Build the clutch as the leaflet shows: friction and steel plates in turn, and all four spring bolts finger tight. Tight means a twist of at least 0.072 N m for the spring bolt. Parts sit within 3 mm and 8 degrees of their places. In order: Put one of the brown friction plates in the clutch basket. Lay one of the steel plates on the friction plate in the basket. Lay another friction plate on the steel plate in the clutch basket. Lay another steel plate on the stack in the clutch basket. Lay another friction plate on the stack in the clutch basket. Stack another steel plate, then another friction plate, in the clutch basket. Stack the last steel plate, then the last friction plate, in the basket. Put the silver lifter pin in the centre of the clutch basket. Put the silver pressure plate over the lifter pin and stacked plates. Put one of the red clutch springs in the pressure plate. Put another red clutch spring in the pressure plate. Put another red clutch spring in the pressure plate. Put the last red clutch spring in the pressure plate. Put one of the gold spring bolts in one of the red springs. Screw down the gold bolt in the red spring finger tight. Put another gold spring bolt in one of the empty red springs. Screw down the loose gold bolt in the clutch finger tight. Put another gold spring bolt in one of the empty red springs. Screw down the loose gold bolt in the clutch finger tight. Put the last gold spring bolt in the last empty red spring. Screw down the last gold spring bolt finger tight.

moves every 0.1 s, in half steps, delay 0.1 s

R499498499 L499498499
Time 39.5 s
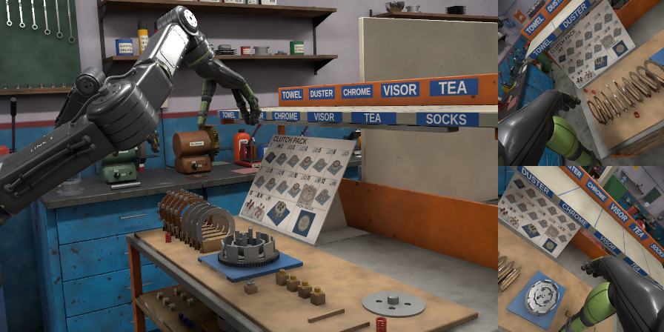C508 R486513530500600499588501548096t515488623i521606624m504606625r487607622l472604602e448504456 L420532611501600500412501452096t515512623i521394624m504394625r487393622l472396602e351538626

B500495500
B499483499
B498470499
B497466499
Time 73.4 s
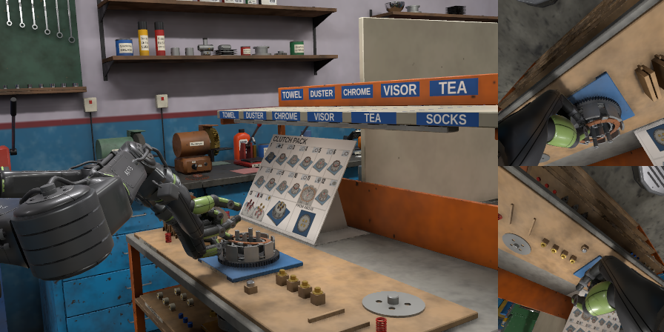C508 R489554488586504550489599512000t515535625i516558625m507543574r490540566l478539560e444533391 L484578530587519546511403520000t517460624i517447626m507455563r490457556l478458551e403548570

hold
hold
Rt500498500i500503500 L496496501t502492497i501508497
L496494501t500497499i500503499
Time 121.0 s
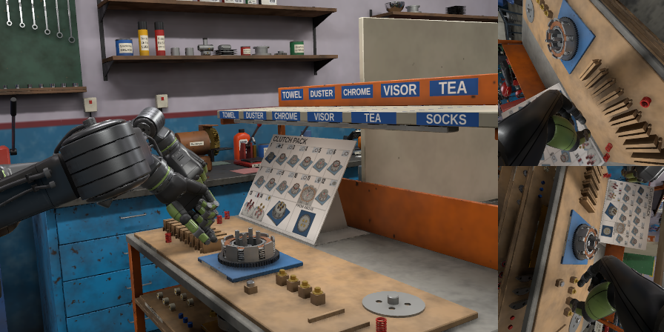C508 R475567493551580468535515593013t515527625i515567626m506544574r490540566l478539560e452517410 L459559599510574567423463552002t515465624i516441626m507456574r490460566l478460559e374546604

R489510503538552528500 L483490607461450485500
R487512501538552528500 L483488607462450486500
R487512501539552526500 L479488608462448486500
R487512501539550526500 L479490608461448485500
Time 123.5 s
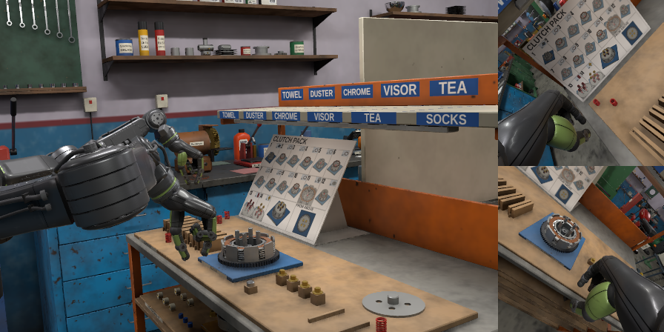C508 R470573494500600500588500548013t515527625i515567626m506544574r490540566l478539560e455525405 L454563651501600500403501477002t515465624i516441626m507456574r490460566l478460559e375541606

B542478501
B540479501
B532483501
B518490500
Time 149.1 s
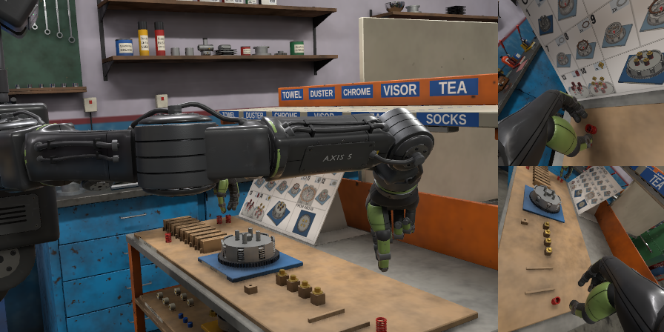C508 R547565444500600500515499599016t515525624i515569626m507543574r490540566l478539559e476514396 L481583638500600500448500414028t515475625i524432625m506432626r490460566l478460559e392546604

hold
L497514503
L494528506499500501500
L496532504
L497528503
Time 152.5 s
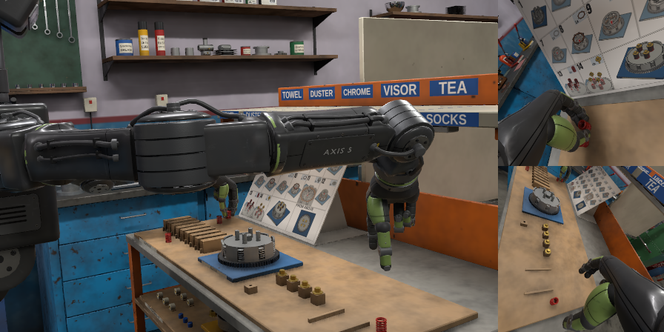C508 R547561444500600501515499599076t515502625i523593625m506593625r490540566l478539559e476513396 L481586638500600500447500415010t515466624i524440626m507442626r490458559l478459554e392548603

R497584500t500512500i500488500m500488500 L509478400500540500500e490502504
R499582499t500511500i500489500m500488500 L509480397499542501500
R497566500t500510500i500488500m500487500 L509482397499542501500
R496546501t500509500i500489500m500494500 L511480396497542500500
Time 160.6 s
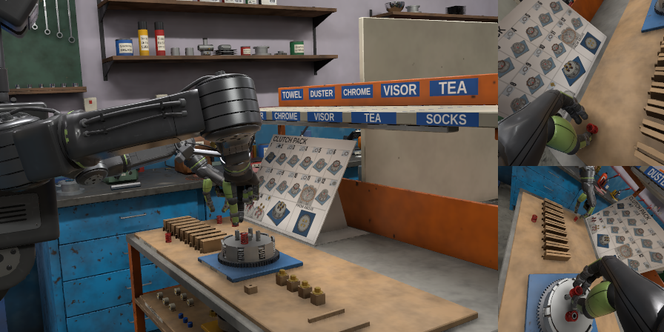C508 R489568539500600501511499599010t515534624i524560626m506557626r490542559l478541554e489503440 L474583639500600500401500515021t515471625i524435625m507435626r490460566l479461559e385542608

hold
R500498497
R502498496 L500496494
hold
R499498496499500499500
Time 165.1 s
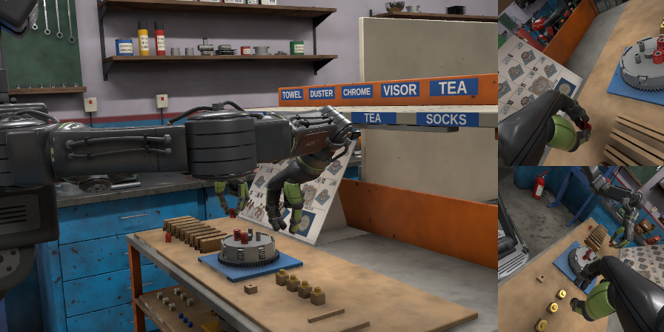C508 R517563492499600503432497573021t515529624i524565626m506565626r490540566l479539560e488514421 L488572583501600500401501513009t515466624i524441626m506441626r490458559l478459553e392548603

R549494418496454498500 L522478399500498500500
R535504436496466498500 L522478399
R521516458496478498500 L522478399
R509512480 L521478400500498500500
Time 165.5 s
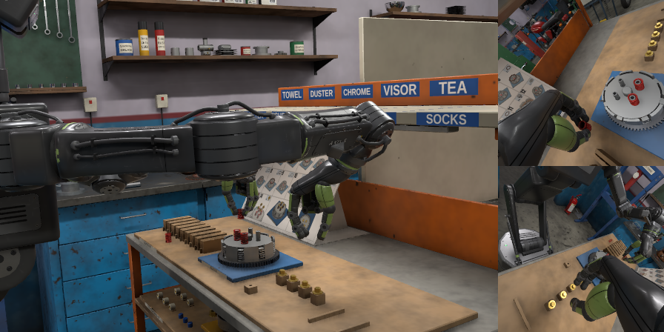C508 R526563479499600502416498554021t515529624i524565626m506565626r490540566l479539560e489515425 L493568563501600500401501512009t515466624i524441626m506441626r490458559l478459553e401548597

R500502494 L521478406e555488456
L514494428e540492464
R496498501499500499500 L510508455t499494498m500504498
L503510480
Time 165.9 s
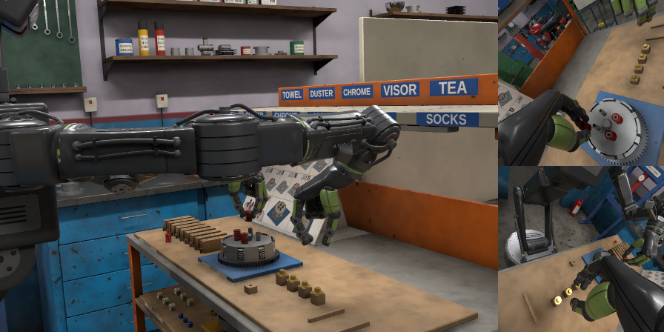C508 R527565477500600500415499552021t515529624i524565626m506565626r490540566l479539560e489516426 L497566544501600501401501511009t515466624i524441626m506441626r490458559l478459553e413547587

hold
hold
hold
hold
hold
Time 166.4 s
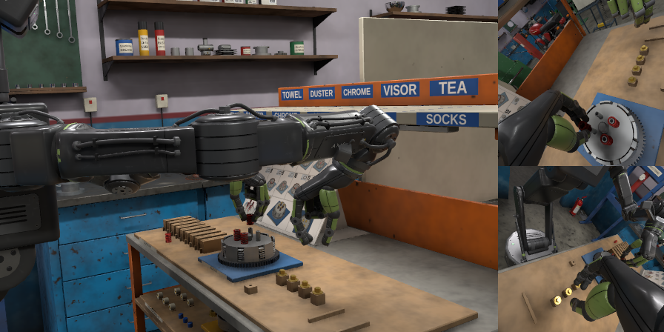C508 R526565478500600500415500552021t515529624i524565626m506565626r490540566l479539560e489516426 L498567543501600500401501511009t514466624i524441626m506442625r490458559l478459553e413547586

R496496501 L496498501
R494496503 L494498503
hold
L497498503
hold
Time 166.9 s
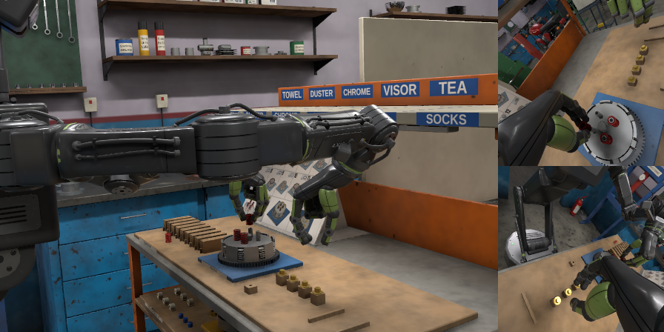C508 R526565478500600500415500552021t515529624i524565626m506565626r490540566l479539560e489515426 L497567543501600500401501511009t514466624i524441626m506442625r490458559l478459553e413547587

hold
L496502501494500494500
L497508503492500488500
L496510504493500490500
L496510501t501493499i499504499
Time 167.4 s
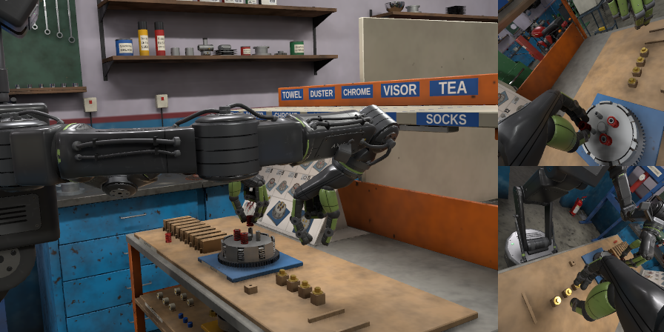C508 R526565478500600500415500552021t515529624i524565626m506565626r490540566l479539560e489515426 L498568544505600497401505511009t514466624i524441626m506442625r490458559l478459553e411549588

L497514500
L497518500
L499520501
L499522501
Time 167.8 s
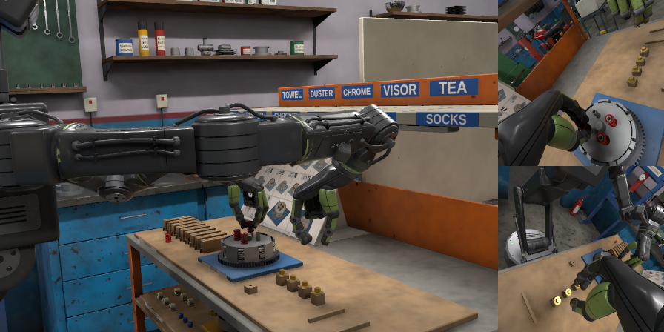C508 R526565478500600500415500552021t515529624i524565626m506565626r490540566l479539560e489515426 L497572544507600496401507511009t514466625i524442626m506442625r490458559l478459553e409552588

L496514501
hold
hold
hold
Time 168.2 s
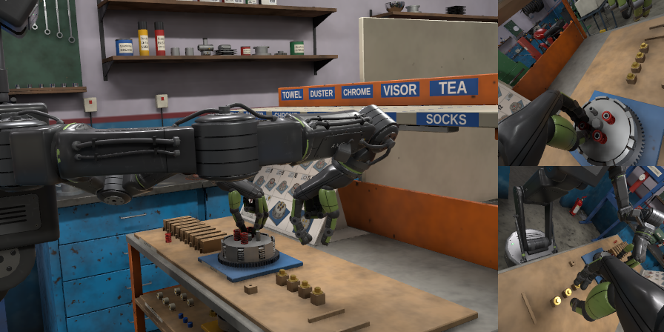C508 R526565478500600500415500552021t515529624i524565626m506565626r490540566l479539560e489515426 L498575544507600496401507511009t514466625i524442626m506442625r490458559l478459553e408554588

Rt500496501i499505501m499496497
Rt499483502i497519502m499484485
Rt500470501i496531500m499479468
Rt500466498i494532497m500485458
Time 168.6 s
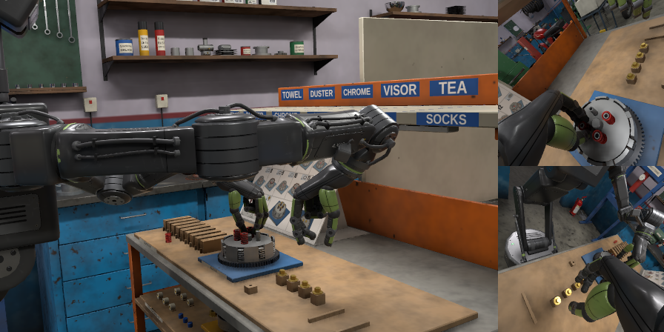C508 R526565478500600500415500552033t515518626i522579628m506553615r490540566l479539560e489515426 L498575544507600496401507511009t514466625i524442626m506442625r490458559l478459553e408554588

Rt501476497i494521496
Rt500487497m501499486
Ri498502499m501500495 Lm500503500
Rm500501496
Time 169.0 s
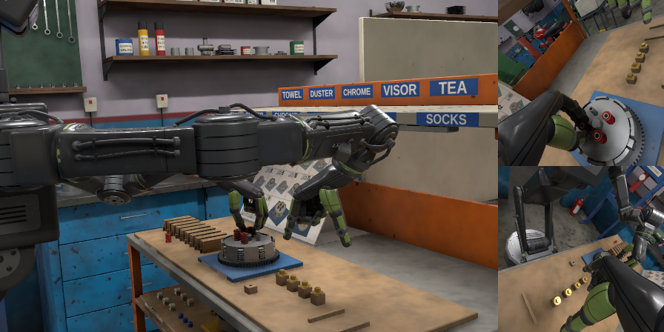C508 R526565478500600500415500552070t515488623i516604624m506543578r490540566l479539560e489515426 L497575544507600496401507511009t514466625i524442626m506442625r490458559l478459553e408554588

R496494501t500507501i499495501m500501497 Lt501495498i500503499m500502499
R496482501t500512502i499488501 Lt500498500i500501500m500501499
R497474500t500514501i500489500 L499498501t500501500i500499500m500499499
R497504500t500512500i500493499 Lt500503500i499497500m500497500
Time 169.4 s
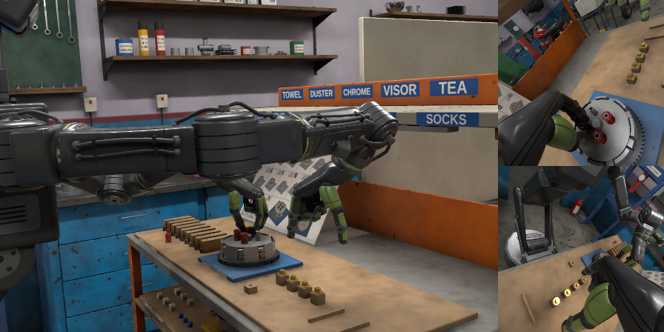C508 R526562478500600500415500552056t515497625i515593627m506544574r490540566l479539560e489515426 L498575544507600496401507511010t514467625i524441626m506441626r490458559l478459553e408554588

R496544501t500510499i500492499e503516506 L497494500t500505500i500495500m500495500
R497568503t500511500i500488500e503522509 L497478500t500505500i500494500m500493500r500501503l500500502
R497572503t500512500i500488500 L493462504500498500500t501502500i500496500m500496500r500502503l500500503
R497560500t500512500i500488500 L473464521501484501500m500499500r500502504l501502504
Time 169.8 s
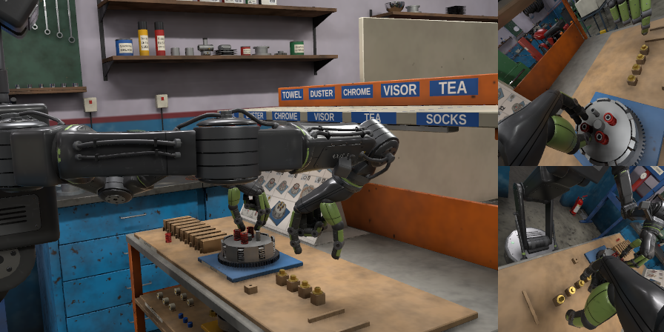C508 R526573478500600500415500552036t515511624i515581625m506544574r490540566l479539560e489517426 L497572544507600496401507511021t514472625i524435626m506435625r490459561l478459554e409553588

R497538500t500509500i500488500 L451470541500470503500r500501503l501502503
R496518501t500508500i500488500 L435492554500460503500i500501500l501501503
Rt500509500i500495500 L428508561500454503500r500500502l500500502e448510533
Rt500503500 L426516562500454503500
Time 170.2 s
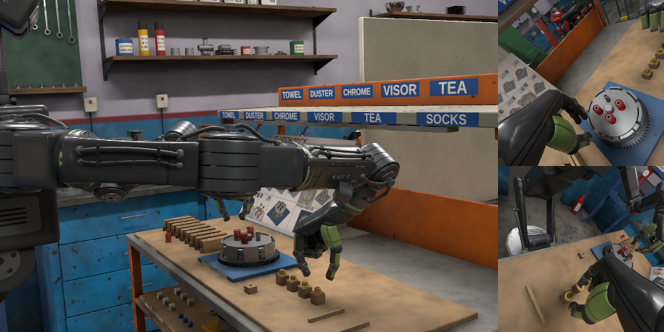C508 R526581478500600500415500552016t515523624i515566626m506543574r490540566l479539560e489522427 L487568553506600497401506487021t515472625i523435626m506435625r490460564l479461559e404553593

Rt501503499i501493499m500500499r500500499l500500499 L425518563501454504500r500499501
Rt500504500i500497500m500500501r501500500l500501500 L426518562500454506500
Rt500503499i500497499m500500499r500500499 L426516562500452506500
Rt500502500i500501500m500500501r500500501l500500501 L428516563501452504500
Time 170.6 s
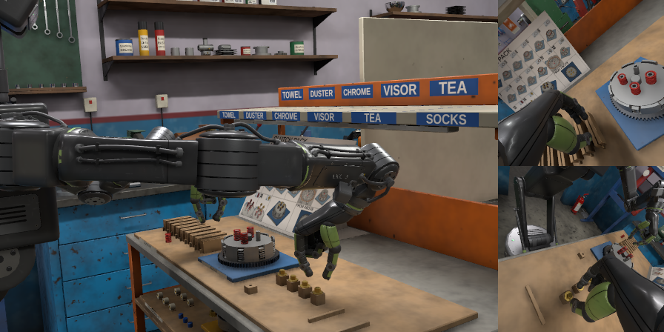C508 R526581478500600500415500552009t515529624i516562625m506543574r490540566l479539559e489522427 L471572567505600499412503453021t515472625i523436626m506435625r490460566l478461559e391555599

Rt500502499i500497499m500500499r499500500l500499500 L428516563501454504500
Rt500503499i500495499m500500497r500500497l500500497 L426516562501454504500
Rt500498501i500502501m500500501r500501500l501500500 L425516563501452504500
Rt500502500i500499500m500500501r500501500l501500500 L426516562500452506500e449498516
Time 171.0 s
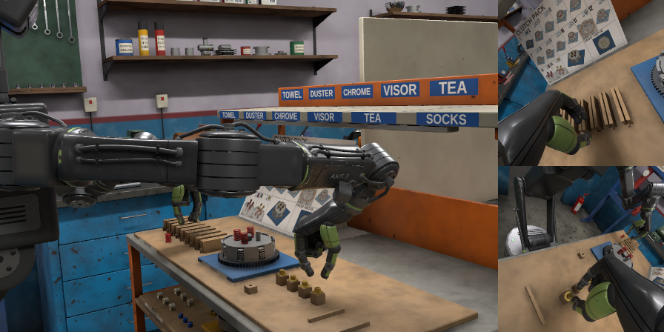C508 R526581478500600500415500552005t515532623i516559624m506543572r490540564l479539558e489522427 L455576581503600500434502425021t515472625i523436626m506435625r490460566l478461559e380558603

Rt500498501i500503501m500500502r500500502l500500501 L432518559500456506500
Rt500500501 L449522543500468503500
L468526525501482501500
Ri499501500 L486516511501492501500
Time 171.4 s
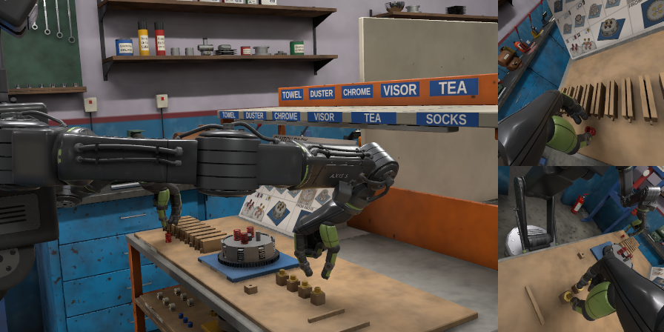C508 R526581478500600500415500552008t515530625i516562625m506543574r490540566l479539559e489522427 L442581592501600500458500409021t515472625i523436626m506435625r490460566l478461559e369558605

hold
hold
hold
hold
hold
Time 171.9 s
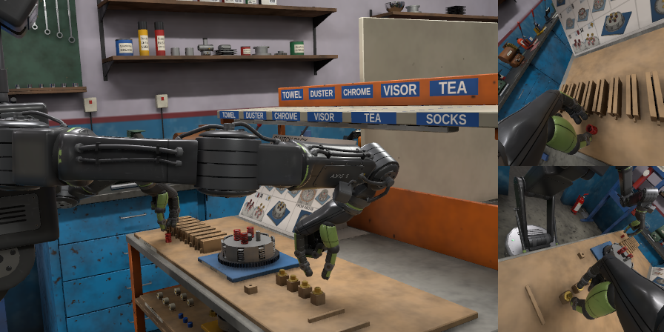C508 R526581478500600500415500552008t515530625i515563625m506543574r490540566l479539559e489522427 L441582593500600500460500409021t515472625i523436626m506435625r490460566l478461559e367558605

L497514500t500503500i500497500m500497500
L496528498500500497500
L494532500
L497526500
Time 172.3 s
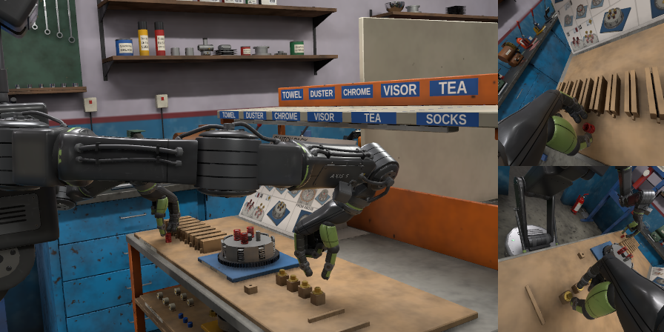C508 R526581478500600500415500552008t515530625i515563625m506543574r490540566l479539559e489522427 L441586593501600500459501409026t515474625i523433626m506433625r490460566l478461559e365559605

L499514499
hold
R497498500 L500500500i501498500
hold
Lt500492500i501504500m500505500
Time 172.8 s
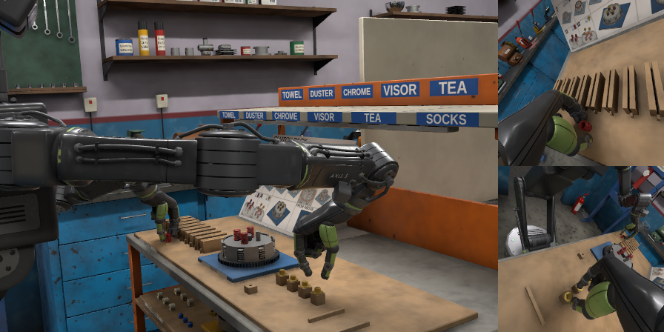C508 R526581478500600500415500552008t515530625i515563625m506543574r490540566l479539559e489522427 L441589593501600501460501409026t515474625i523435625m506432625r490460566l478461559e364560604

Lt500493499
Lt500493499i500505500m500505500
Lt500494500i500506500m500505500
Lt500496500i500505500m500505500
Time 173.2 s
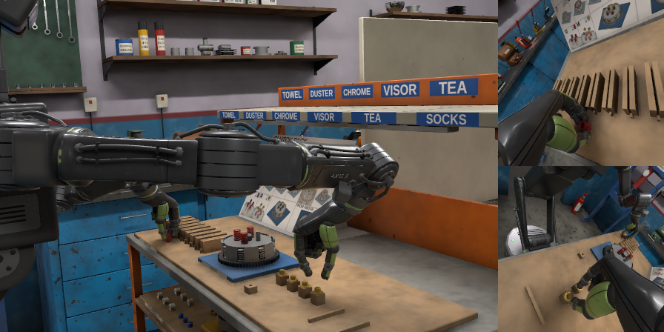C508 R526581478500600500415500552008t515530625i515563625m506543574r490540566l479539559e489522427 L441590593501600500459501409013t515467624i524439626m506438626r490460566l478461559e364560604

Lt500501500i500502500m500506500
Lt500496498i499502499m500502499
Lt501492497i499503498m500501498r500500497l500500498
Lt501494498i499502499
